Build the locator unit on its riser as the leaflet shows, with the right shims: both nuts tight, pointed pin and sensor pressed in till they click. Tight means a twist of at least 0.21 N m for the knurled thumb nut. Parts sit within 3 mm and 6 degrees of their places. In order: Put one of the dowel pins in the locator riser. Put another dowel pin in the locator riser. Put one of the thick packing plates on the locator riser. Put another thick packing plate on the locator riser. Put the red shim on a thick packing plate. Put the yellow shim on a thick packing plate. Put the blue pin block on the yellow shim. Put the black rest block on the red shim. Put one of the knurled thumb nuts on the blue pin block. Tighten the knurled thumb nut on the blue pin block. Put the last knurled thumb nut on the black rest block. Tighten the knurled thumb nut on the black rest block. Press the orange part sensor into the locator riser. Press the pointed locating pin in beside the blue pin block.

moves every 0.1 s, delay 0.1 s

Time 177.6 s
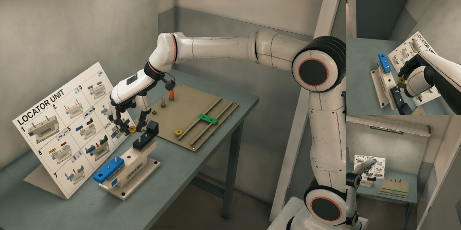C536 R462678472501600499400501494019t522543676i534582678m509584678r486560580l469560572e578593422

R476510463500507501500
R481512472500505501500
R489514484500503501500t501525492r500501499
R496514492500502501500
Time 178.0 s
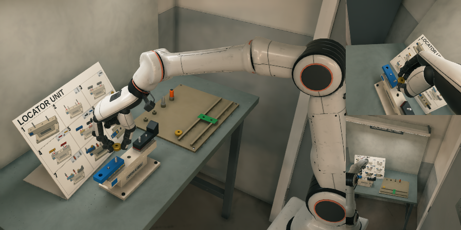C536 R453684459501600499400501502019t522543676i534582678m509584678r486560580l469560572e575593419

R500509497
hold
hold
hold
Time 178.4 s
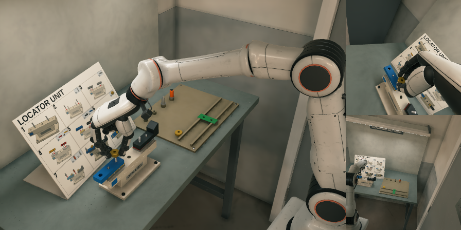C536 R453686458500600499400500503019t522543676i534582678m509584678r486561579l469560572e575593419

hold
R502499501
hold
R502499501
hold
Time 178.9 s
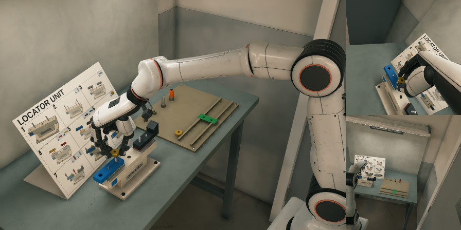C536 R453686458500600499400500502019t522543676i534582678m509584678r486561579l469560572e575593419

hold
hold
R502500499
R502501498
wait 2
